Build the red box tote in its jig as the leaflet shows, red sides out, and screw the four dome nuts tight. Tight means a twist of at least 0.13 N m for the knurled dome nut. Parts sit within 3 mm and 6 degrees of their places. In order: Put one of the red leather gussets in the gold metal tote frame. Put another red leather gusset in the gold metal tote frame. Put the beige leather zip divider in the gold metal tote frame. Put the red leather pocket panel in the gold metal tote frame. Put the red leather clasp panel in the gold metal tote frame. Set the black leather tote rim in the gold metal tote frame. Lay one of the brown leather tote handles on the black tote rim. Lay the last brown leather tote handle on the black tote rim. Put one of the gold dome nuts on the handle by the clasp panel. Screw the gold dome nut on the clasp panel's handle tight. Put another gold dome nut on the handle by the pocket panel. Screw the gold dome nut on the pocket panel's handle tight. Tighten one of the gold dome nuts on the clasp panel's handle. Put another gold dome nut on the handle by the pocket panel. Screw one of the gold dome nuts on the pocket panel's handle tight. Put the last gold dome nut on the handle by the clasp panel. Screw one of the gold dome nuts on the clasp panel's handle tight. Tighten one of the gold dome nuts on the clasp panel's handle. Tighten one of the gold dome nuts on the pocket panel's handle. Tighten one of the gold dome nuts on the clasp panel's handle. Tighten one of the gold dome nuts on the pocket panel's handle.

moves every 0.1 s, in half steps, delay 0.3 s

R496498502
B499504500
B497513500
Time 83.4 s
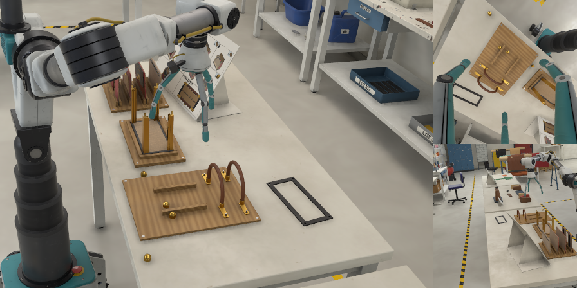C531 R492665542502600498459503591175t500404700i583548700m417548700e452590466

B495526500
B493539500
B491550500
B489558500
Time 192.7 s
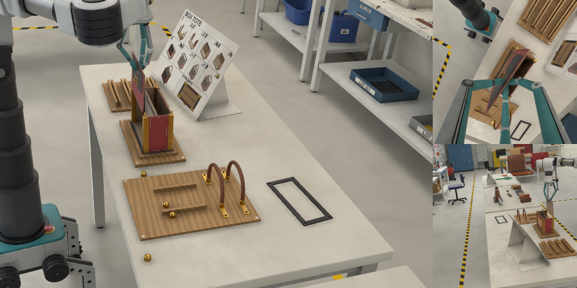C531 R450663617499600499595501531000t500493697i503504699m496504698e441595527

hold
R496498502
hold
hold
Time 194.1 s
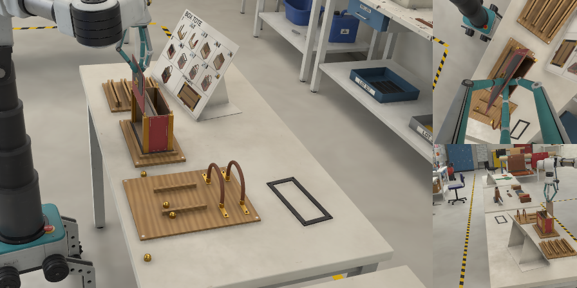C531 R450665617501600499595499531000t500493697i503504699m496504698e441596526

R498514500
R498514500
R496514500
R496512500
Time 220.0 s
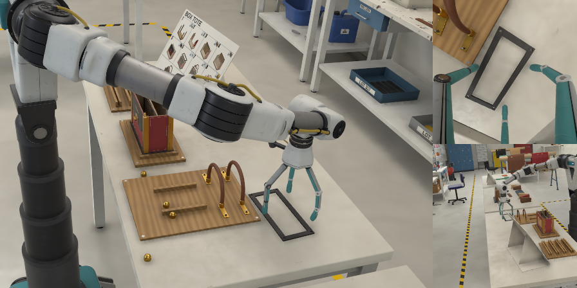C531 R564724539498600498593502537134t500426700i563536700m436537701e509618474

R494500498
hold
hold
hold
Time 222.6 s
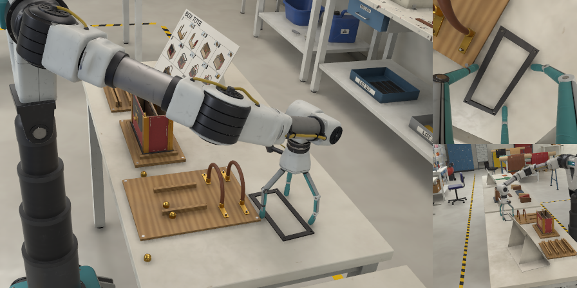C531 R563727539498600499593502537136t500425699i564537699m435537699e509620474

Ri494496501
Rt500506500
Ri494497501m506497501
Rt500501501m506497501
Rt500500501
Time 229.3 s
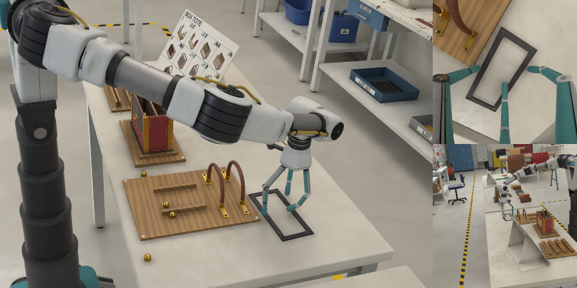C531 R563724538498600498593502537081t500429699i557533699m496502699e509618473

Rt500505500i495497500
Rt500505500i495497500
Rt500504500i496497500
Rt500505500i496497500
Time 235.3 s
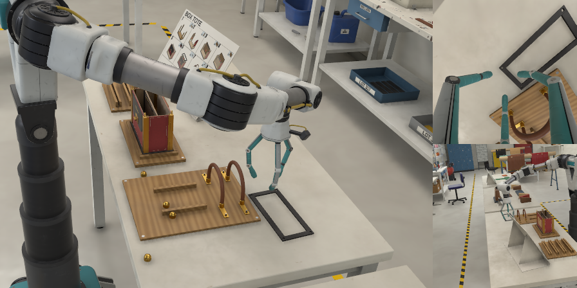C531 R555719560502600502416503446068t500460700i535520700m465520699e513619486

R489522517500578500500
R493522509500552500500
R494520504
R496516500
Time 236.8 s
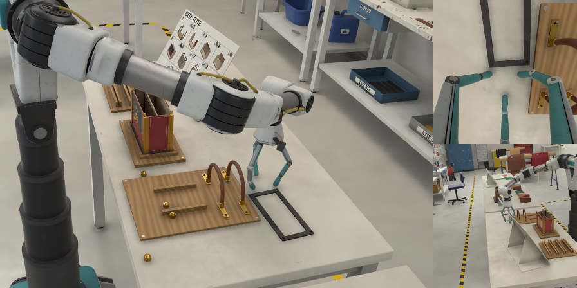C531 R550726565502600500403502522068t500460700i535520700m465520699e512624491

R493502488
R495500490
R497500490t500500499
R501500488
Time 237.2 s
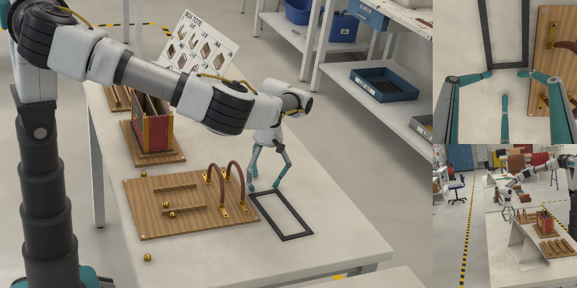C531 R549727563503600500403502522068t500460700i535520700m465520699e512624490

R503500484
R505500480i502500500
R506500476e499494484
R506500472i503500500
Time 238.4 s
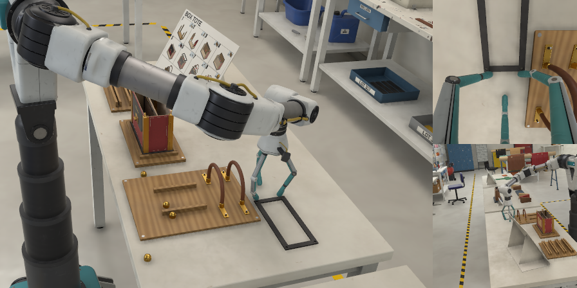C531 R552727552503600500403502522068t500461700i536520699m465521699e511622482

R510500465i502500501
R510500465
R510500465
R510500465500500498500t500501500i503500500
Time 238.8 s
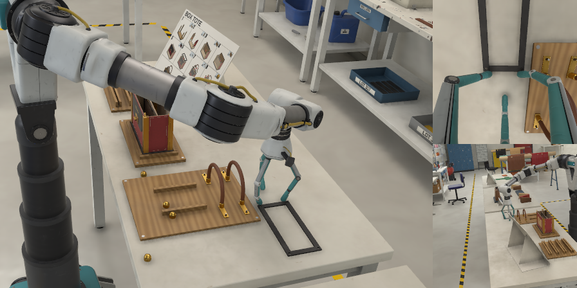C531 R554727547502600500403502522068t500459700i534520699m465520699e510622478

R510500463
R510500463
R510500465i503500501
R510498465
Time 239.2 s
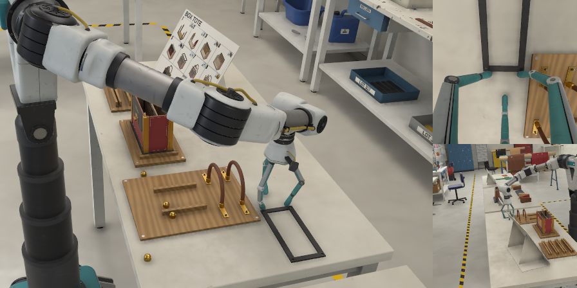C531 R556727542502600500403502522068t500459700i534520700m465520699e509621475

R510500465
R510500465
R510500465i503500500
R510500465
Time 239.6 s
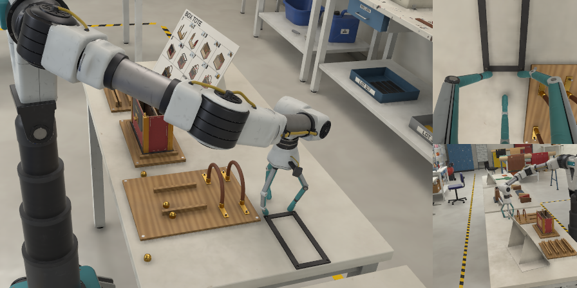C531 R558727536503600500403503522068t500460700i535520700m465520699e508621472

R510500465
R508498467
R508498471
R506498474
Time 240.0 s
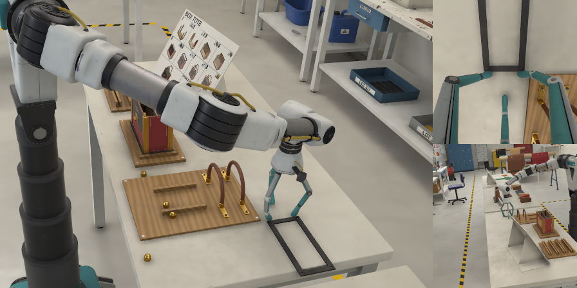C531 R560727530503600500403503522068t500460700i535520699m465520699e507620469

R505500480
R503500484i501500501
R501500488
R501500492
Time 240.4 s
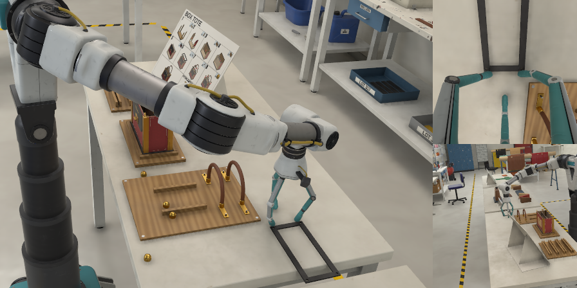C531 R561727526503600500403503522069t500460700i536520699m465521699e506620466

hold
hold
R498500498
Ri503499501
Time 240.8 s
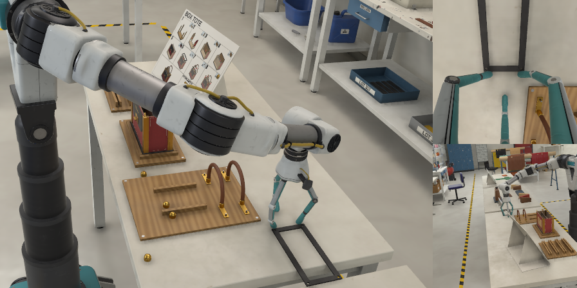C531 R562727523503600500403503522068t500460700i535521700m465520699e505620465

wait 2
R500500496i503499500
R501500492
R505500484i503498500
R505500480
R506500476
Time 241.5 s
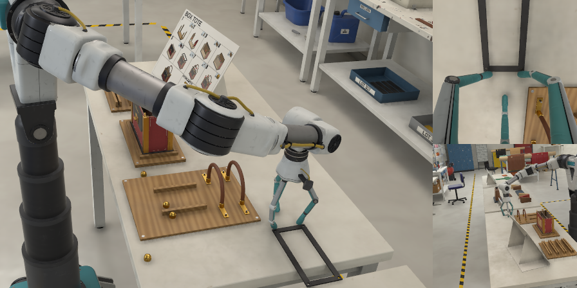C531 R562727523503600500403503522068t500460700i535521700m465520699e505620465

R504500474
R506500474
R504500476i501500501
R505500480
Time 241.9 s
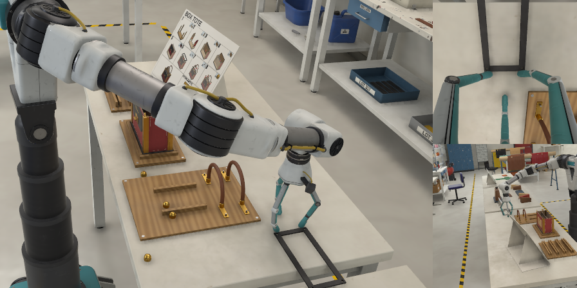C531 R564727520503600500403503522068t500460700i536519699m465521699e505620463

R503500484
R501500488i502500501
hold
hold
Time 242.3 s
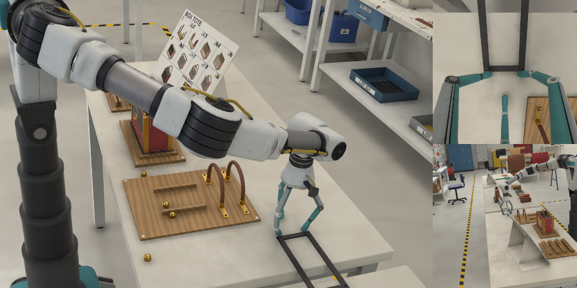C531 R565727516503600500403503522067t500460700i534520700m465520699e504620462

Ri504501500
hold
hold
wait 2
R498496500
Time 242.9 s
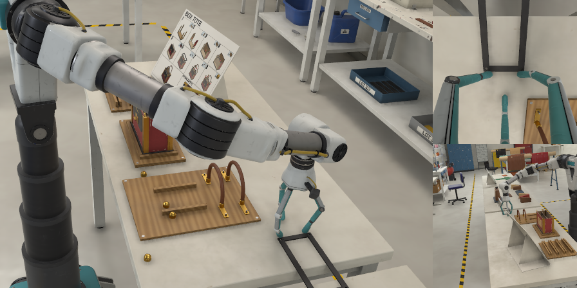C531 R565727515503600500403503522068t500460700i535520699m465521699e504620461

R496492502
R496486502
R496478504t500497500i503502500m498501500
R498470500500494500500t500491500i506504500m493504500
R500466494498486500500t500486500i510506500m488507500
R505468482498478502500t500483500i513508500m485508500
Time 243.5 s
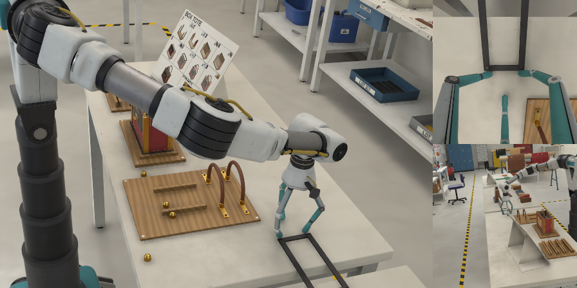C531 R565726515503600500403503522070t500460700i537521700m465521699e503619461

R510472471496472502500t500483500i514509500m485509500
R513482461496470502500t500486500i512507500m488507500
R513490455496468502500t500492500
R513494453496468502500
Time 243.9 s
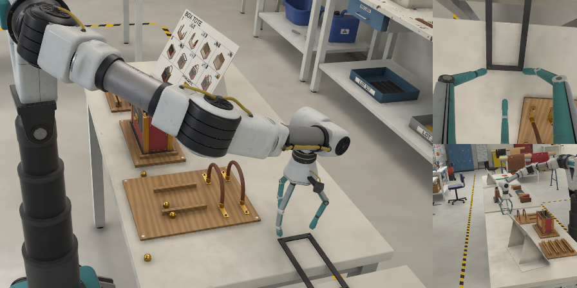C531 R566721513502600500401502515101t500443700i549528700m451528699e503617459

R515494451496466502500
R515496453496466502500
R515496453496466500500
R513496453496468500500e498494496
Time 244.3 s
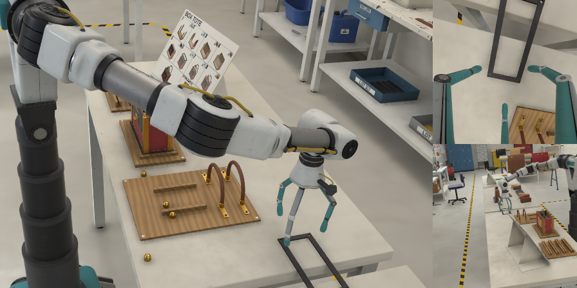C531 R569720506501600498400501497122t500432700i559533700m442534699e503616458

R513496453496468500500
R515496453496468500500
R515496453494466500500
R515496451494466500500
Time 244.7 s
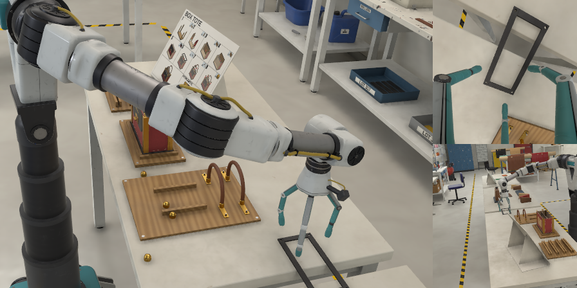C531 R572720498501600496402500478122t500432700i559533700m442534699e502616457

R513496453494466500500
R513494453496466498500
R513494453496468498500
R513494453496468498500
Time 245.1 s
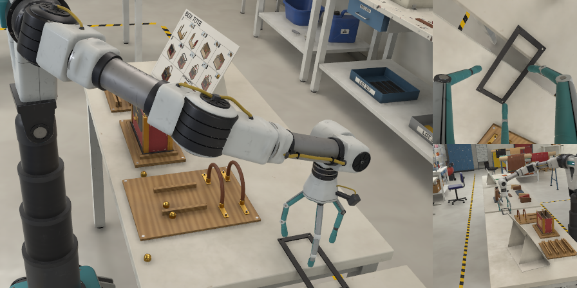C531 R576720490501600494408499460122t500432700i559533700m442534699e501615456

R513496453496468498500
R513498453496466498500
R513500453496466498500
R511506459496470500500
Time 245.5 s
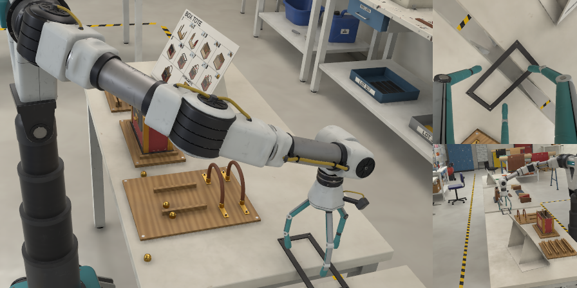C531 R579719483503600492417498444122t500432700i559533700m442534699e500614454

R510512467496476500500
R505518480
R501520490498492498500
R498516494
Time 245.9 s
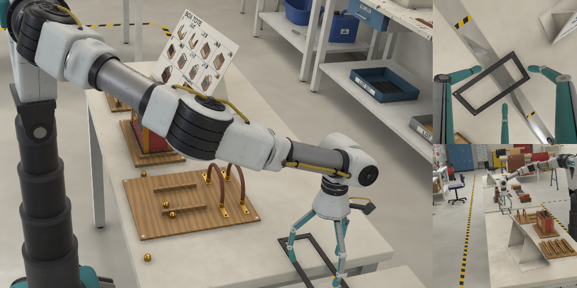C531 R582720476505599491429497430122t500432700i559533700m442534699e499614452

R496512498
hold
hold
hold
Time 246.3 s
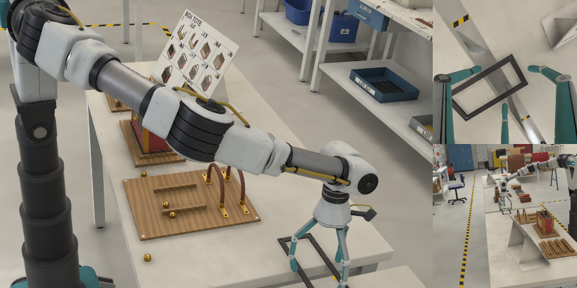C531 R583723474505599490432496427122t500432700i559533700m442534699e499616453

hold
R496498500
R498500500
R498504500
R498506502
R498506500
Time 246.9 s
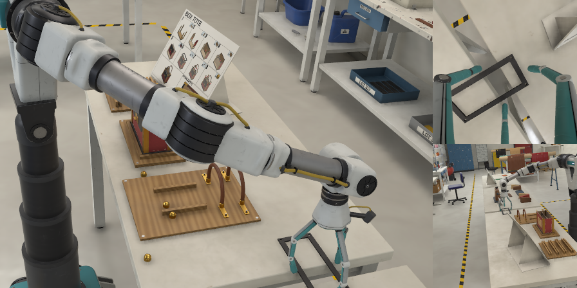C531 R583724474506599490432496427122t500432700i559533700m442534699e499616453

R496506500
R496504500
R496504500
hold
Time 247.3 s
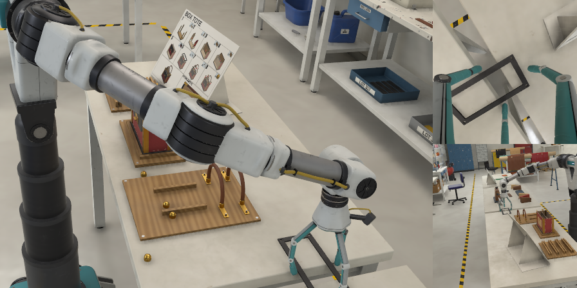C531 R583726473506599490432496427122t500432700i559533700m442534699e500617454

hold
hold
Rt500502500i498499500m502498500
Rt500508500i493496500m507496500
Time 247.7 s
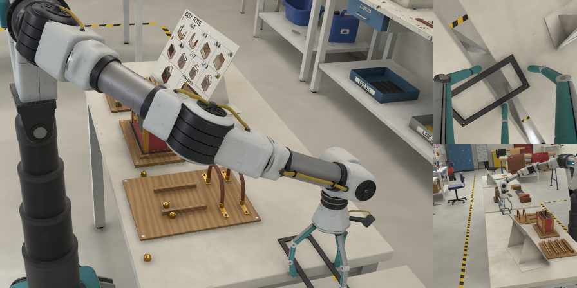C531 R583727473506599490432496427122t500432700i559533700m442534699e500617454

Rt500511500i490495500m510494500
Rt500511500i490495500m511494500
Rt500499500i490494500m500499500
Rt500501500i497498500m500498500
Rt500514499i486492498m517488499
Rt500530497i471483495m535479496
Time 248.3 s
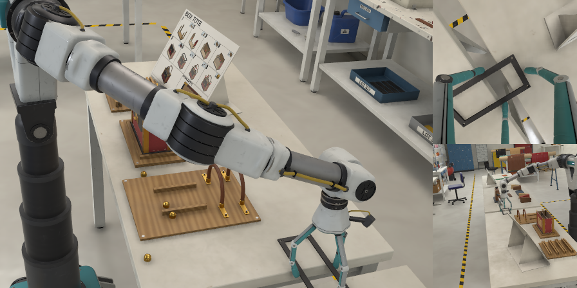C531 R583727473506599490432496427106t500440700i549529700m448532699e500617454

Rt500539494i459476489m548471490
Ri470483492m542465490
Rt500543492i479488492m540452486
Rt500535495i500500501m522451492
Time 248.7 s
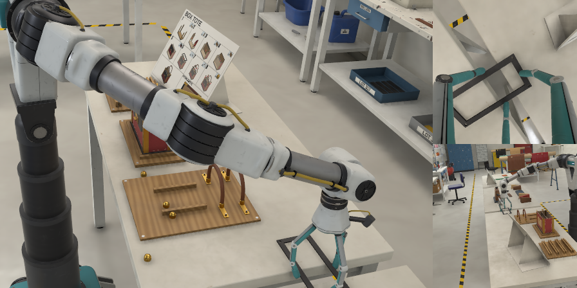C531 R583727473506599490432496427090t500443699i533519698m453535699e500617454

Rt500526498i514508506m509456496
Rt501520499i523513508m504463498
Rt501516500i521512506m501468499
Rt501515500i515509503m506476499
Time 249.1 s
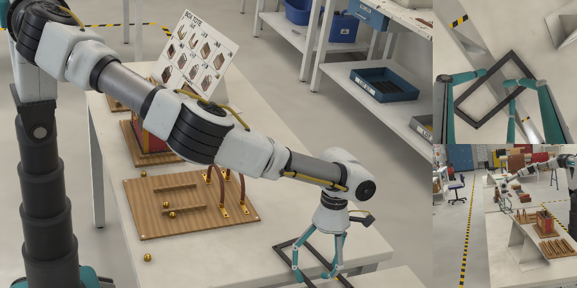C531 R583727473506599490432496427059t500446698i500500689m466542698e500617454

Rt501524498i499500500m520471497
Rt501534496i482489495m537463492
Rt501544492i469482489m549457486
hold
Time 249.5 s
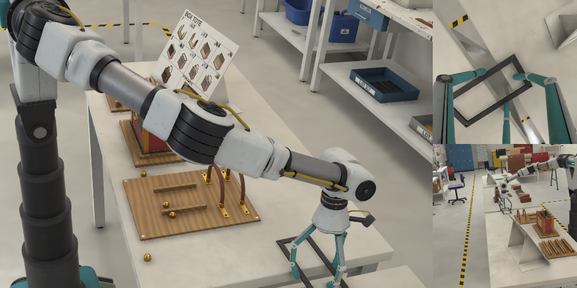C531 R583727473506599490432496427085t500444699i526515697m450534699e500617454

Rt501540493i492496497m541454488
Rt501531497i511507506m525454493
R496494502t501523498i522513509m513460496
Rt501518499i523513507m509467498
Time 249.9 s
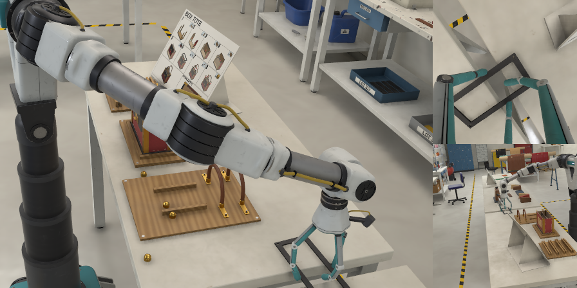C531 R583727473506599490432496427061t500447698i500500688m458540699e500617454

Rt501515500i519511505m509474499
Rt501519499i506503501m518472498
Rt501529497i489493497m533465494
Rt501542493i472484489m548458487
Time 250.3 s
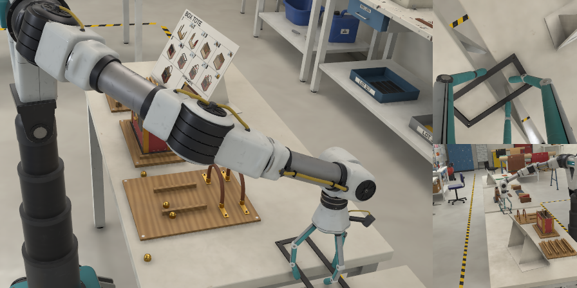C531 R583727473506599490432496427077t500445699i518510696m451535699e500617454

Rt501544492i474485489m550456485
R496492502t501542492i486492494m546455486
R496488502t501534495i506503504m531454491
R496484502t501525498i519511509m516457496
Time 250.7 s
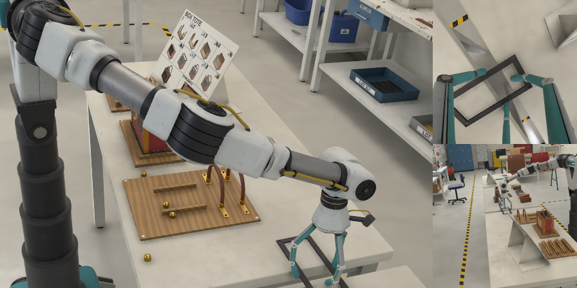C531 R583727473506599490432496427073t500446699i513507694m452536699e500617454

R496482502t501519499i523513509m511465498
R496482504t501515500i520512506m508471499
R496482504t501517499i511506502m514474498
R496484504t501526498i495497498m528467495
